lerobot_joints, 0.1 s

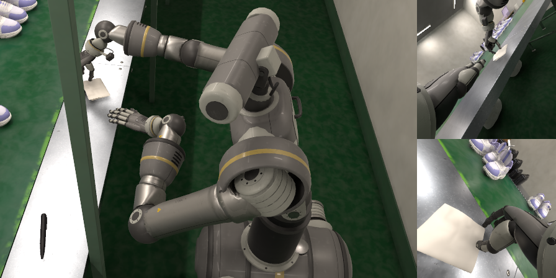R joints 65 51 -26 63 73 -65 -33, 717 -459 824, -3 -1 -100, 92 39 -3, 18, tips 12 18 105, 18 61 106, 5 36 58, -8 34 51, -18 33 47. L joints 72 1 -88 108 -6 -81 66, 513 -215 837, 35 -14 -93, -78 50 -37, 25, tips 47 -87 62, 23 -120 81, 3 -129 86, -15 -122 82, -33 -103 71. Torso joints 169. Camera 360 800 1910, -6 -69 -73, -99 -2 11
{"right_j1.pos": 65.3, "right_j2.pos": 51.1, "right_j3.pos": -25.6, "right_j4.pos": 62.7, "right_j5.pos": 72.8, "right_j6.pos": -64.7, "right_j7.pos": -32.9, "right_grip.pos": 23, "right_thumb_x.pos": 11.6, "right_thumb_y.pos": 18.0, "right_thumb_z.pos": 104.5, "right_index_x.pos": 17.7, "right_index_y.pos": 61.1, "right_index_z.pos": 105.7, "right_middle_x.pos": 5.3, "right_middle_y.pos": 36.5, "right_middle_z.pos": 57.6, "right_ring_x.pos": -8.0, "right_ring_y.pos": 34.2, "right_ring_z.pos": 51.2, "right_little_x.pos": -18.0, "right_little_y.pos": 32.9, "right_little_z.pos": 46.8, "left_j1.pos": 72.5, "left_j2.pos": 1.3, "left_j3.pos": -88.4, "left_j4.pos": 107.7, "left_j5.pos": -5.7, "left_j6.pos": -81.5, "left_j7.pos": 66.4, "left_grip.pos": 31, "left_thumb_x.pos": 46.9, "left_thumb_y.pos": -87.3, "left_thumb_z.pos": 62.4, "left_index_x.pos": 22.5, "left_index_y.pos": -120.3, "left_index_z.pos": 81.0, "left_middle_x.pos": 3.2, "left_middle_y.pos": -128.8, "left_middle_z.pos": 85.8, "left_ring_x.pos": -15.2, "left_ring_y.pos": -121.7, "left_ring_z.pos": 81.7, "left_little_x.pos": -33.4, "left_little_y.pos": -103.2, "left_little_z.pos": 71.5, "t1.pos": 168.6}

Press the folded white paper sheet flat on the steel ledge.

{"right_j1.pos": 65.0, "right_j2.pos": 50.9, "right_j3.pos": -25.6, "right_j4.pos": 62.5, "right_j5.pos": 72.8, "right_j6.pos": -64.3, "right_j7.pos": -33.1, "right_grip.pos": 23, "right_thumb_x.pos": 11.8, "right_thumb_y.pos": 18.7, "right_thumb_z.pos": 104.5, "right_index_x.pos": 17.7, "right_index_y.pos": 61.2, "right_index_z.pos": 105.7, "right_middle_x.pos": 5.3, "right_middle_y.pos": 36.5, "right_middle_z.pos": 57.6, "right_ring_x.pos": -8.1, "right_ring_y.pos": 34.3, "right_ring_z.pos": 51.0, "right_little_x.pos": -17.6, "right_little_y.pos": 32.9, "right_little_z.pos": 47.7, "left_j1.pos": 72.5, "left_j2.pos": 1.3, "left_j3.pos": -88.4, "left_j4.pos": 107.7, "left_j5.pos": -5.7, "left_j6.pos": -81.5, "left_j7.pos": 66.4, "left_grip.pos": 31, "left_thumb_x.pos": 46.6, "left_thumb_y.pos": -86.8, "left_thumb_z.pos": 62.4, "left_index_x.pos": 22.6, "left_index_y.pos": -120.3, "left_index_z.pos": 80.9, "left_middle_x.pos": 3.2, "left_middle_y.pos": -128.1, "left_middle_z.pos": 86.3, "left_ring_x.pos": -15.0, "left_ring_y.pos": -121.2, "left_ring_z.pos": 82.3, "left_little_x.pos": -33.1, "left_little_y.pos": -102.4, "left_little_z.pos": 72.2, "t1.pos": 168.7}
